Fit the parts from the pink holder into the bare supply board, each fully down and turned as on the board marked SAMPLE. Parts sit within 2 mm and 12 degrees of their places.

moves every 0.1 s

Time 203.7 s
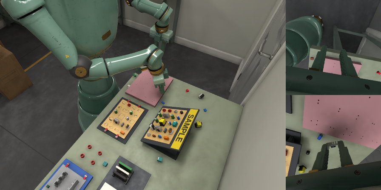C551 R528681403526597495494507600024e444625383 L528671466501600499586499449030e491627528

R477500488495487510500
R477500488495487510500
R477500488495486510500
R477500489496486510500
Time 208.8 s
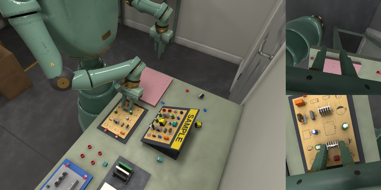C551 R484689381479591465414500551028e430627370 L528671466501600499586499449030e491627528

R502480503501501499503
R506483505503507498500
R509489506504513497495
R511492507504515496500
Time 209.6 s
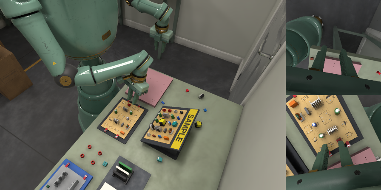C551 R491680386480596483436500577024e433628375 L528671466501600499586499449030e491627528

R513501504501515491503
R513502504500514490500
R513502504499514490494
R512502504499515489500
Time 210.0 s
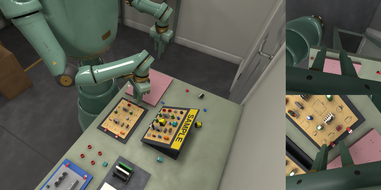C551 R498681387490599486455508589020e433628376 L528671466501600499586499449030e491627528

R512502504500515489500
R512501504500514490500
R512501504500514490500
R513502504500514490500
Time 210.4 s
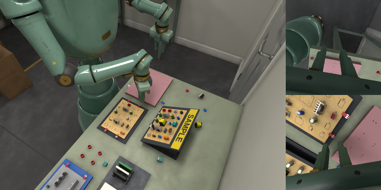C551 R503681389502599487478513597020e432629377 L528671466501600499586499449030e491627528

R513502503500514490500e499500501
R513501504499515490500e499500501
R512501504499515490503e499501504
R512501504500514490500
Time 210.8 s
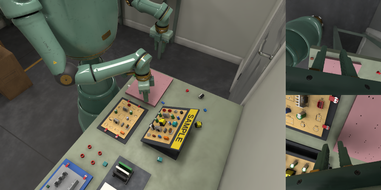C551 R509682391513598484502516599023e432629379 L528671466501600499586499449030e491627528

R512501503500514489495
R512501503500514489500
R512501503500515490500
R512501503499515490500
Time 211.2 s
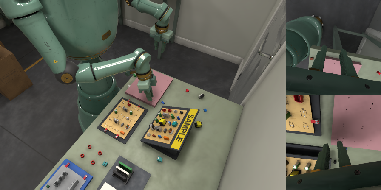C551 R515683392524595479527514595018e432630382 L528671466501600499586499449030e491627528

R512501503499514490500
R512501502500514490500
R512501503500515490503
R511501503499515489500
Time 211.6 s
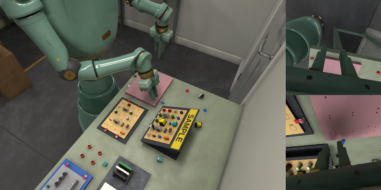C551 R521683393532590472549509587022e433630387 L528671466501600499586499449030e491627528

R511501503499514489495
R512500502500514490500
R512501503500513491500
R511509502500508494500
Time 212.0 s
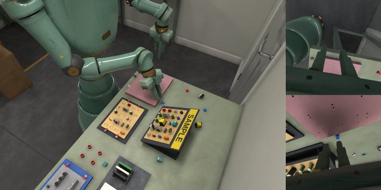C551 R526684394539585464567501574017e435630392 L528671466501600499586499449030e491627528

R511516502
R507512502
R502503501500500500500
Re501500497
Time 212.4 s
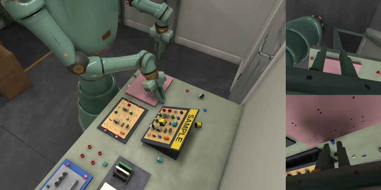C551 R529689394539584463569500572017e439629393 L528671466501600499586499449030e491627528

R499500500
hold
R500500500500500500503
R501502499
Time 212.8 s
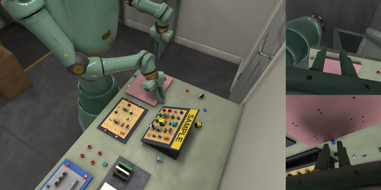C551 R529689394539584463569500572020e439629392 L528671466501600499586499449030e491627528

R502504497500500500495
R502505497
R502505497
R502506498500499500505
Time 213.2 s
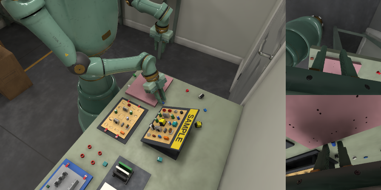C551 R530691393539584463569500572020e440628392 L528671466501600499586499449030e491627528

R501506499
R500503500
hold
hold
R500500500
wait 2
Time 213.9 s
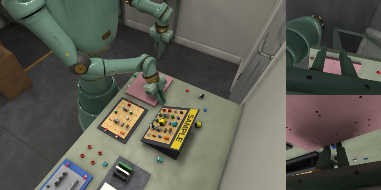C551 R530693393540584463569500573015e441628392 L528671466501600499586499449030e491627528

hold
R499500500499500500495
hold
R500500500500500500497
hold
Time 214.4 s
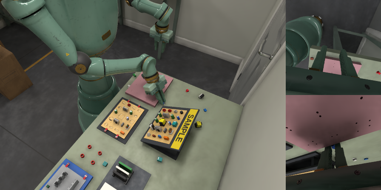C551 R530693393540584462569500573009e441628392 L528671466501600499586499449030e491627528

hold
hold
R500485500
R501472500501501500500
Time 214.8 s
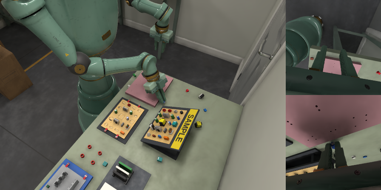C551 R531688393540584463569500573009e441628392 L528671466501600499586499449030e491627528

R499479501506505500500
R497493503511509500500
R495499504514510500500e497501501
R495499505514510500500
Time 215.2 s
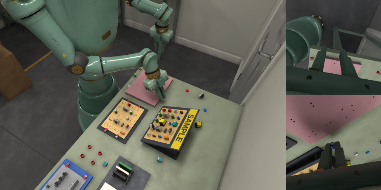C551 R529685394536589473577488562009e439629393 L528671466501600499586499449030e491627528

R495499505514511500500
R495499505514511500500
R495499505514510500500
R496499505514510500500
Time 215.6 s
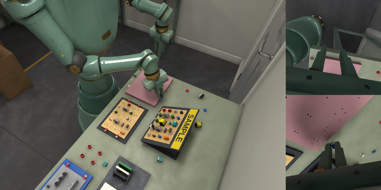C551 R527684396533594487586476545009e437630395 L528671466501600499586499449030e491627528

R495499505514511500500e496502497
R495499505514511500500e495502491
R495499504514510500500e494502495
R495499504514510499500e493502501
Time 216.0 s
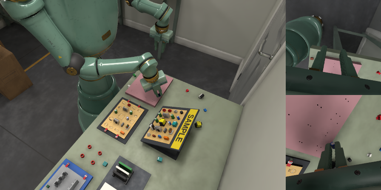C551 R525684398532595502591468525009e435630394 L528671466501600499586499449030e491627528

R495500504514510500500e493502503
R495499505514510500500e494502503
R495499505514510500500
R495500504514510500500
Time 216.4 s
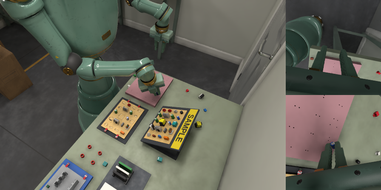C551 R523684399534592517594465503009e432631395 L528671466501600499586499449030e491627528

R494500504514511500500
R495499505514511500500
R495500505514510499500e491503497
R495500504514510499500e489503490
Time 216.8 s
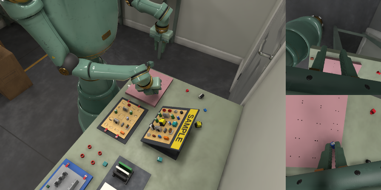C551 R521684401539587531592466481009e428632396 L528671466501600499586499449030e491627528

R495500503514510500500e490502494
R495499504514510500500e491502501
R495499505514510500500
R495499505514511500500
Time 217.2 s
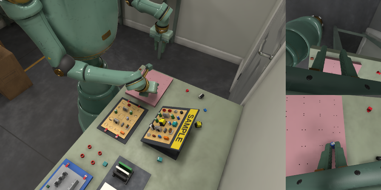C551 R519684403544579542587473459009e424633395 L528671466501600499586499449030e491627528

R494500504514511500500
R495500504514510499500
R495500504514510499500
R495499504515511500500
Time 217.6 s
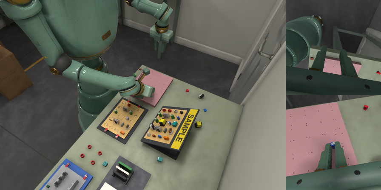C551 R516684405552569550579483441009e419634398 L528671466501600499586499449030e491627528

R495499505515511500500
R495500505514510500500e489501502
R495500504514510499500e486501496
R494501504513509499500e488501500
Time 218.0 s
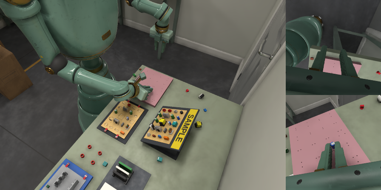C551 R514684407561557555568497427009e414635399 L528671466501600499586499449030e491627528

R496507502508506500500e495500502
R499511501
R501508500
hold
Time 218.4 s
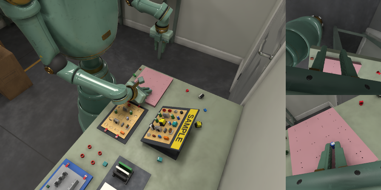C551 R514688407563554555566501425009e414635400 L528671466501600499586499449030e491627528

hold
hold
R499499501
R498499501
hold
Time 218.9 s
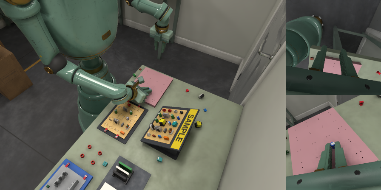C551 R513687407563555555566500425009e413635400 L528671466501600499586499449030e491627528

hold
R500501500
hold
R500501500
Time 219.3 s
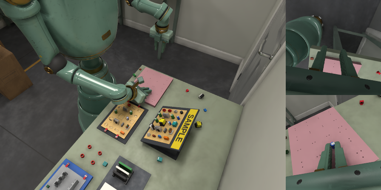C551 R513688407563555555566500425009e413635400 L528671466501600499586499449030e491627528

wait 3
R500500500
hold
hold
R501500500
hold
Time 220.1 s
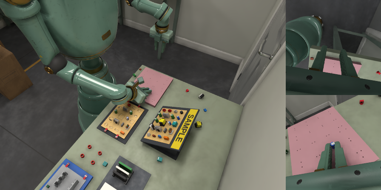C551 R513688407563555555566500425009e414635400 L528671466501600499586499449030e491627528

hold
hold
R500500500
R500501500
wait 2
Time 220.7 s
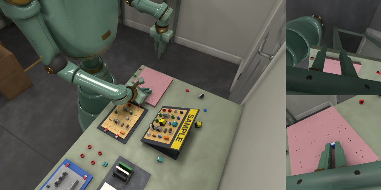C551 R513689407563555555566500425009e414635400 L528671466501600499586499449030e491627528

hold
R500500500500500500508
hold
hold
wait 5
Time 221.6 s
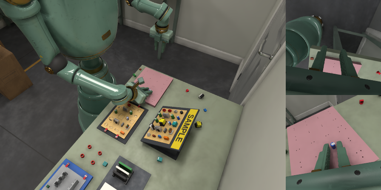C551 R513689407563555555566500425017e414635400 L528671466501600499586499449030e491627528

R499497500
R499495501499499500500
R500496501495496502500
R500498501490492505500
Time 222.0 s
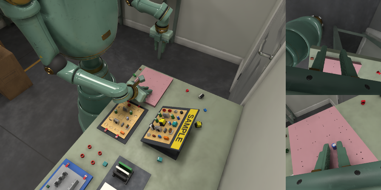C551 R513687407559559555569498428017e414635399 L528671466501600499586499449030e491627528

R501499500488490506500
R500499500488490506500
R500499500488490505500
R500500500488490505500
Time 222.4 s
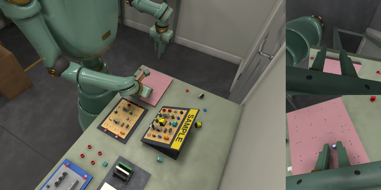C551 R514687407546573551579492440017e418634396 L528671466501600499586499449030e491627528

R500500500488490506500
R500500500488490506500
R500500500488490506500
R500500500488490506500
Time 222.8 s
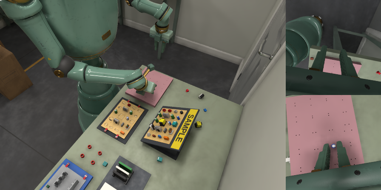C551 R514687407531585542588490454017e424633394 L528671466501600499586499449030e491627528

R499499500488490505500
R500499500488490505500
R501499500488490506500
R501500501488490506500
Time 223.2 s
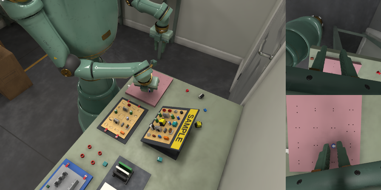C551 R514687407518594529595490470017e430632394 L528671466501600499586499449030e491627528

R501499500487490505500
R500499500487490505500
R499499500488490506500
R500499500488490506500e516494501
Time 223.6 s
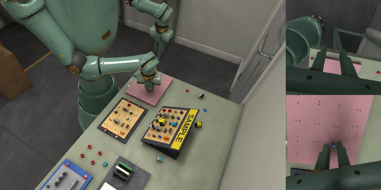C551 R514687408507599513599495487017e437630395 L528671466501600499586499449030e491627528

R500500500488490506500e516494499
R500500500489491505500e515494498
R500501501493494503500e509495498
R499503501
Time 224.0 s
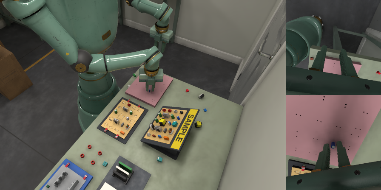C551 R514687408500600500600500499017e443627394 L528671466501600499586499449030e491627528

R499503501
hold
hold
hold
R500501499500501500503
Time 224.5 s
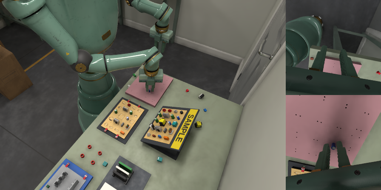C551 R514688408500600500600500498017e443627394 L528671466501600499586499449030e491627528

R500502499
R500503499
R499503500500500500495
hold
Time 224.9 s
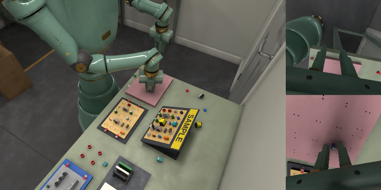C551 R514689408500600500600500498015e443627394 L528671466501600499586499449030e491627528

R500500500
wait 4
R499500500500500500495
hold
hold
hold
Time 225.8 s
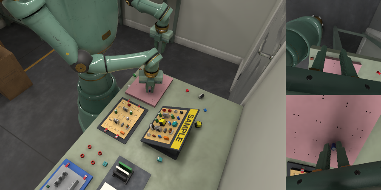C551 R514689408500600500600500498013e443627394 L528671466501600499586499449030e491627528

hold
R500499500500500500497
hold
hold
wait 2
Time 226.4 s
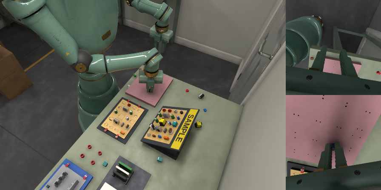C551 R514689408500600500600500498009e443627394 L528671466501600499586499449030e491627528

R500489500
R499480499500498500500
R497485494500492500500
R495495489500486500500
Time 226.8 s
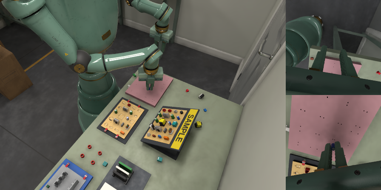C551 R513684406500600500600500506009e441628394 L528671466501600499586499449030e491627528

R494500486500483500500
R493500485500483500500
R493499485500483500500
R493499486500482500500e494500481
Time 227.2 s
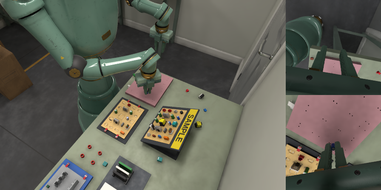C551 R510684400501600500595499532009e438628388 L528671466501600499586499449030e491627528

R493499486500482500500
R493499486500483500500
R493499486500483500500
R494498486500483500500
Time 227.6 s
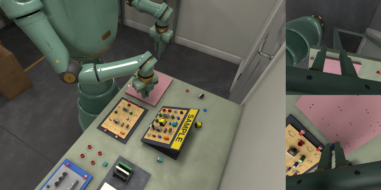C551 R508683394501600500583499556009e436628380 L528671466501600499586499449030e491627528

R494499487500483501500
R494500486500483500500
R494500486500483500500
R494499486500483500500
